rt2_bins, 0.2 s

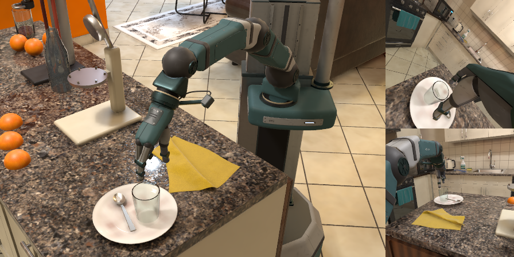R 713 -351 139, 7 -3 -100, 86 -50 8, 51, tips 15 0 126, 15 88 126, 6 44 75. Camera 1475 -203 758, -83 -7 -56, -8 100 0

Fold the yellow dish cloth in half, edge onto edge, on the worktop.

0 97 142 134 131 132 125 141 128 128 128 128 120 128 128 128 128
